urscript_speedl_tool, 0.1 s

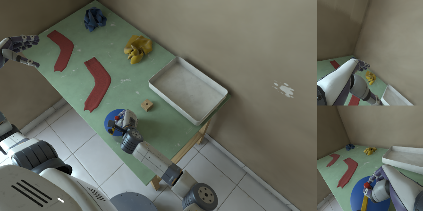R -231 906 420, -66 69 31, 42 0 91, 5, tips 19 31 124, 17 58 125, 7 45 63, -10 43 56, -22 42 51. L -466 559 530, 84 48 25, 23 10 -97, 96, tips 15 12 123, 21 -106 124, 4 -106 125, -13 -107 122, -28 -104 102. Camera 1064, -4 88 47, 100 5 0

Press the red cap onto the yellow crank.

speedl(in_tool([0.005, -0.002, 0.010, 0.00, 0.00, 0.00]), a=5) # right
rq_move(255) # right
set_thumb([0.000, 0.000, 0.000]) # right
set_index([0.000, 0.000, 0.000]) # right
set_middle([0.000, 0.000, 0.000]) # right
set_ring([0.000, 0.000, 0.000]) # right
set_little([0.000, 0.000, 0.000]) # right
speedl(in_tool([0.000, 0.000, 0.000, 0.00, 0.00, 0.00]), a=5) # left
rq_move(0) # left
set_thumb([0.000, 0.000, 0.000]) # left
set_index([0.000, 0.000, 0.000]) # left
set_middle([0.000, 0.000, 0.000]) # left
set_ring([0.000, 0.000, 0.000]) # left
set_little([0.000, 0.000, 0.000]) # left
